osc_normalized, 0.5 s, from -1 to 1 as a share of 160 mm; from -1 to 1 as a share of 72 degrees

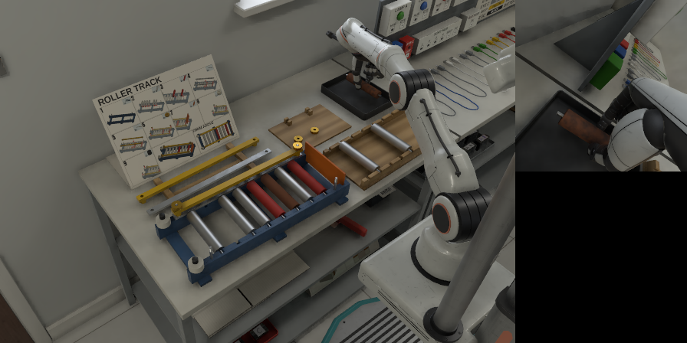R 772 -415 58, 0 0 -100, 3 -100 0, 11, tips 21 45 176, 22 91 178, 10 64 89, -14 61 79, -31 59 72. Base. Camera -255 830 1106, 58 -42 -70, -59 -81 0

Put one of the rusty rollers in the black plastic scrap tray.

[0.012, -0.008, -0.127, -0.003, 0.002, 0.003, 1.00, -0.002, -0.021, 0.007, -0.005, 0.024, 0.008, 0.000, 0.000, 0.000, 0.000, 0.000, 0.000, 0.000, 0.000, 0.000, 0.000, 0.000, 0.000]
